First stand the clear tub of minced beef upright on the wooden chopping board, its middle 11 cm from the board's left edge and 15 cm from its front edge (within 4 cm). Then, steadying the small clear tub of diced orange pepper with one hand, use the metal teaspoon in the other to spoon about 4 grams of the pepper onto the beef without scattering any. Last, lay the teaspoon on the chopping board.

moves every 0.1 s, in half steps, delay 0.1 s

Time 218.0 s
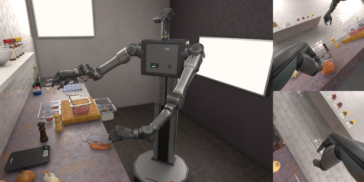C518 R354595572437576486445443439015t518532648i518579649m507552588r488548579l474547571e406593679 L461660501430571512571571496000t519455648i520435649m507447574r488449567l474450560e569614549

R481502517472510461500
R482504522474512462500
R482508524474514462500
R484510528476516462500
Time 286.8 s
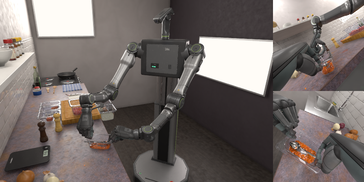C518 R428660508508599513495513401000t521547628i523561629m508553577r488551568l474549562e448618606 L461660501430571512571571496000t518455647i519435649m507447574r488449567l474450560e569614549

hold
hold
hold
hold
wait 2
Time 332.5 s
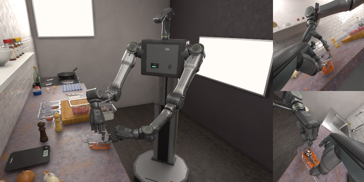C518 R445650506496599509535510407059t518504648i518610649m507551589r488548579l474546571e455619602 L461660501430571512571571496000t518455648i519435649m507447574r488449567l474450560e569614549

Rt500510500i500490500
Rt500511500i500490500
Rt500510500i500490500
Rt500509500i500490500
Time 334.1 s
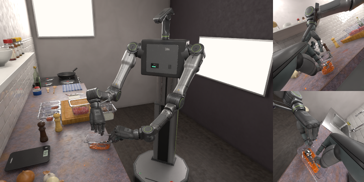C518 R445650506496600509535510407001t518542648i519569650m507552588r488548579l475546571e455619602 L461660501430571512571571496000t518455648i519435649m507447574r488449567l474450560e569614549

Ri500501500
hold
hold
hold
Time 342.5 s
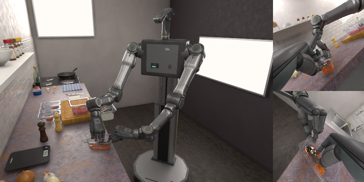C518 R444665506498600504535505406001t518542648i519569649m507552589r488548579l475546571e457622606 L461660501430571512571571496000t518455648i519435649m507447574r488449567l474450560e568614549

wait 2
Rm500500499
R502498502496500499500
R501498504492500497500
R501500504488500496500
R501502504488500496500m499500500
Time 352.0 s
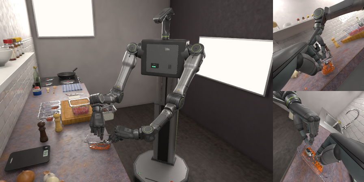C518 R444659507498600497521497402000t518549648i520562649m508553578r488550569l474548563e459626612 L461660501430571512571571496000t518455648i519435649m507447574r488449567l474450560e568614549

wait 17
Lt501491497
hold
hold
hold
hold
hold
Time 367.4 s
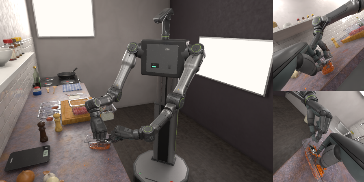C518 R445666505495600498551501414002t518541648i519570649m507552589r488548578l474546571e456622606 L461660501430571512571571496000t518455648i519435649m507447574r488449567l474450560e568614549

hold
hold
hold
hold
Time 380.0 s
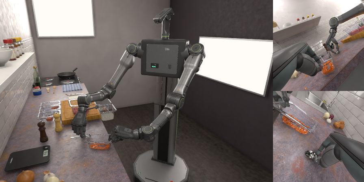C518 R406671533500600500485500401003t517540648i519571649m508552588r489548579l474546571e439626637 L461660501430571512571571496000t518455647i519435649m507447574r488449567l474450560e568614549

Rt501496500i500504500
hold
hold
hold
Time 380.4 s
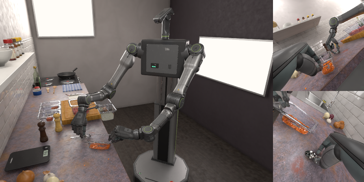C518 R406671533500600500485500401009t518537648i519575649m508552588r489547579l474546571e439626637 L461660501430571512571571496000t518455647i519435649m507447574r488449567l474450560e568614549

R502488502
R502476502
R502466500
R504460501
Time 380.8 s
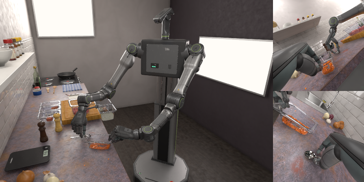C518 R406669534500600500485500401009t518536648i519575649m508552588r489547579l474546571e439626638 L461660501430571512571571496000t518455647i519435649m507447574r488449567l474450560e568614549

R504462501 Lt502492498
R504466503
R502476500
hold
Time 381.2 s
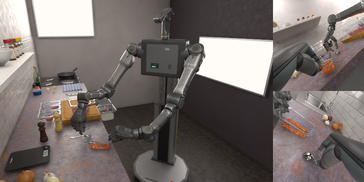C518 R406664534499600500485500401009t518536648i519575649m508552588r489547579l474546571e437625638 L461660501430571512571571496000t518455647i519435649m507447574r488449567l474450560e568614549

hold
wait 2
Rt500499501i499503501
Rt499489503i498514503
Rt499472502i498529502
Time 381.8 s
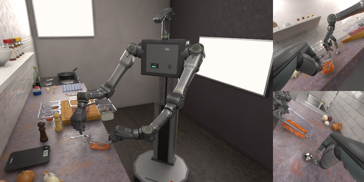C518 R406663533500600500485500401021t517529650i517584652m508552588r489547579l474546571e437624637 L461660501430571512571571496000t518455647i519435649m507447574r488449567l474450560e568614549

Rt500460499i499536499
Rt501464497i501534496
Rt501478496
hold
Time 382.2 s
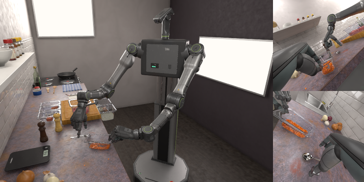C518 R406663533500600500485500401080t518490648i518622648m508552588r489547579l474546571e437624637 L461660501430571512571571496000t518455647i519435649m507447574r488449567l474450560e568614549

hold
Rt500499500
hold
R498500502500498500500t500508501i500492501
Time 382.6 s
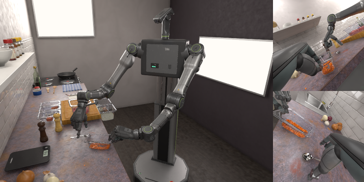C518 R406663533500600500485500401083t518487647i518624648m508552588r489547579l474546571e437624637 L461660501430571512571571496000t518455647i519435649m507447574r488449567l474450560e568614549

R488502502500494500500t500512501i500488501
R476504500500488500500t500513501i500487501
R469504501500486500500t500511500i500490500
R465504501500486500500t500510500i500490500
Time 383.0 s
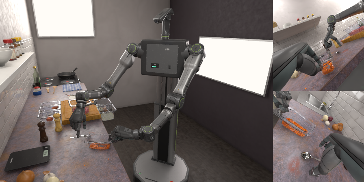C518 R403664533500600501490500400060t518502648i518609649m508552588r489547579l474546571e434622637 L461660501430571512571571496000t518455647i519435649m507447574r488449567l474450560e568614549

R467506501500486500500t500509498i500490496
R467506501500486500500t500510493i500489491
R467506501498484500500t500511485i500490486
R465506501498486500500t501510482i501491485
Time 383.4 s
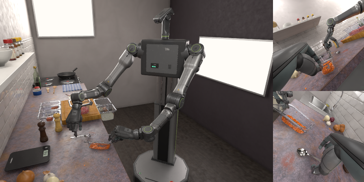C518 R397666533500600501499501400038t519517641i518593639m508552588r489547579l474546571e430619635 L461660501430571512571571496000t518455647i519435649m507447574r488449567l474450560e569614549

R467508501498486500500t501508487i502492490
R471510502500488500500t501508494i502491495
R480512501500490500500t501509498i501490499
R488516500t501508500i501495500
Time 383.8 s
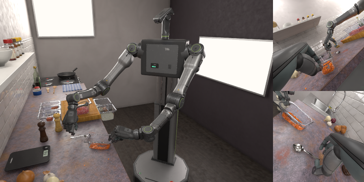C518 R392668533500600500506500400021t520528628i520581629m508552588r489547579l474546571e427615633 L461660501430571512571571496000t518455647i519435649m507447574r488449567l474450560e569614549

R496518501i500496500
R500514500t500501500i500497500
R504508503t500501500
Rt500502500m500500501
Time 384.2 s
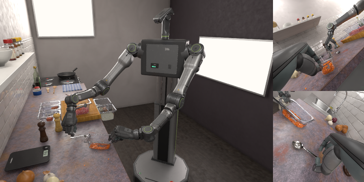C518 R391671533501600500507500400014t520532628i521577629m508552588r489547579l474546571e427615632 L461660501430571512571571496000t518455647i519435649m507447574r488449567l474450560e569614549

Rt500501500
Rt500503499i501496499m500500499r500501499
R502498500t500501500i500499500m499500500
Rt500501500i500499500
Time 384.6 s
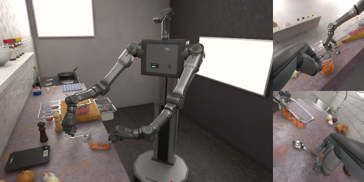C518 R391671533500600500507500400010t521535628i521575629m507552588r489548578l474546571e427616632 L461660501430571512571571496000t518455647i519435649m507447574r488449567l474450560e569614549

Ri499501500m500500501
Rt500501500i500501500r500500501
R504500501
R504506501500498502500
R504510499
R502512498
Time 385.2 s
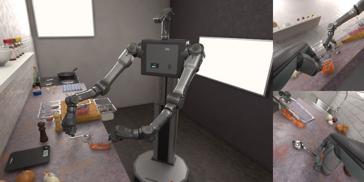C518 R391672533500600500507500400010t521536628i521576629m507552588r489548579l474546571e428616632 L461660501430571512571571496000t518455647i519435649m507447574r488449567l474450560e569614549

R502510498
R502510500
R504510501
R504510503
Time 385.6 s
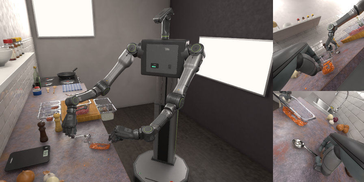C518 R391674532500600500508500400010t521536628i521576629m507552588r489548579l474546571e428616631 L461660501430571512571571496000t518455647i519435649m507447574r488449567l474450560e569614549

R504510501
R504508501
R504508501
R502506500
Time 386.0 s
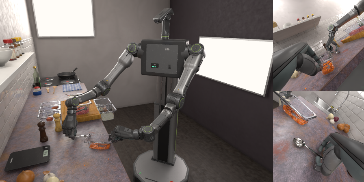C518 R391676532500600500508500400010t521536628i521576629m507552588r489548579l474546571e429616630 L461660501430571512571571496000t518455647i519435649m507447574r488449567l474450560e569614549

R502506502
R502504502
R504506503
R504508503
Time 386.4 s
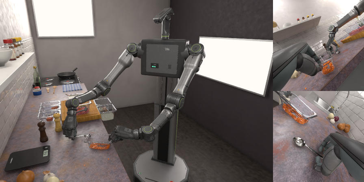C518 R391677532500600500508500400010t521536628i521576629m507552588r489548579l474546571e429616630 L461660501430571512571571496000t518455647i519435649m507447574r488449567l474450560e569614549

R504496503i499500501 L504496503
hold
hold
Ri499500501
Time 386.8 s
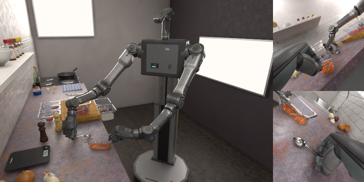C518 R391677532500600500508500400010t520536628i521575629m508552588r489548579l474546571e429616630 L461660501430571512571571496000t518455648i519435649m507447574r488449567l474450560e568614549

hold
hold
Rt500502500i500498500
R502500502t500504500i500495500
Rt500504500i501495500
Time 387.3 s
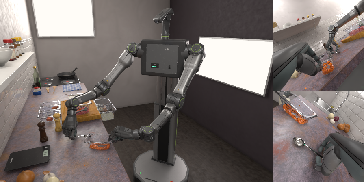C518 R391677532500600500508500400007t521538628i521574630m508552588r489548579l474546571e429616630 L461660501430571512571571496000t518455648i519435649m507447574r488449567l474450560e568614549

Ri500495500
Rt500502500i500495500
Rt500502500
Rt500503500i500496501
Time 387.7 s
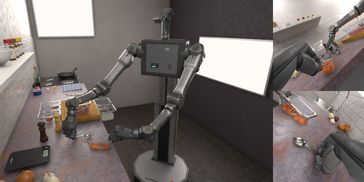C518 R391677533500600500508500400000t521541628i522568629m508552588r489548579l474546571e429616630 L461660501430571512571571496000t518455648i519435649m507447574r488449567l474450560e568614549

Rt500504500i500496501
Rt500504500i500496501 Lt500492498
Rt500504500i500496500
R504500503t500501499i500498499m500500499r500500499
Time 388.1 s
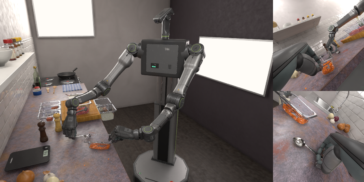C518 R391677532500600500508500400000t520544629i522565630m508552588r489548579l474546571e429616630 L461660501430571512571571496000t518455648i519435649m507447574r488449567l474450560e568614549

Rt501503497i501497497m500500496r500500496l501501497
hold
Rt501504498i501496498m500500496r500500496l501501497
Rt500504499m500500496r499500497l500500497
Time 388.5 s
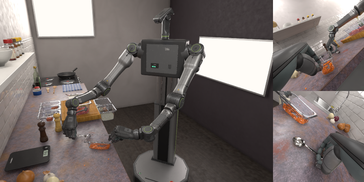C518 R391677533500600500508500400000t521544627i523564629m508552584r489548575l475548567e429616630 L461660501430571512571571496000t518455648i519435649m507447574r488449567l474450560e568614549

Ri500496499m500500496r499500497
Rm500500496r500500497l500500497
Rm500500496r500501497l500501497
hold
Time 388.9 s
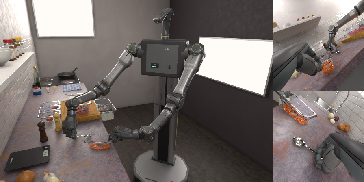C518 R391677533500600500508500400000t521544628i522564629m508552579r488548571l474548564e429616630 L461660501430571512571571496000t518455648i519435649m507447574r488449567l474450560e568614549

Rm500501498r500501498l500501498
hold
R504494501r500501498
R504488501
R502482500
